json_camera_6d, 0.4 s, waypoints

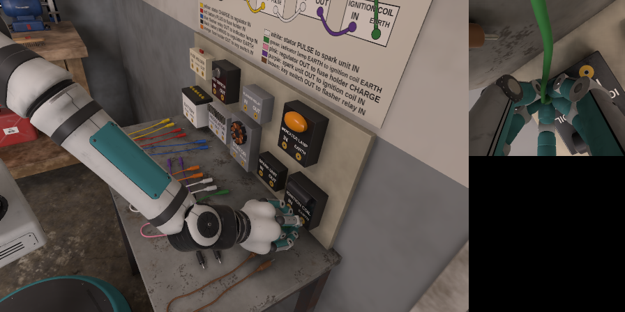R 121 151 639, 74 14 66, 44 -84 -32, 8, tips 0 -12 147, 11 -4 146, 8 10 147, -7 10 147, -9 -3 147. Base. Camera 553, 5 -80 -59
{"arm": {"position": [0.121, 0.151, 0.639], "rotation": [-0.507, -0.529, 0.680, 0.442, -0.837, -0.322], "gripper": 0.008, "thumb": [0.000, -0.012, 0.147], "index": [0.011, -0.004, 0.146], "middle": [0.008, 0.010, 0.147], "ring": [-0.007, 0.010, 0.147], "little": [-0.009, -0.003, 0.147]}, "base": [0.000, 0.000, 0.000]}

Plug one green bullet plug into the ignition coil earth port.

{"arm": {"position": [0.125, 0.150, 0.642], "rotation": [-0.508, -0.530, 0.679, 0.445, -0.836, -0.320], "gripper": 0.000, "thumb": [0.000, 0.005, 0.136], "index": [-0.012, 0.003, 0.131], "middle": [-0.007, -0.010, 0.131], "ring": [0.007, -0.009, 0.131], "little": [0.014, 0.005, 0.130]}, "base": [0.000, 0.000, 0.000]}
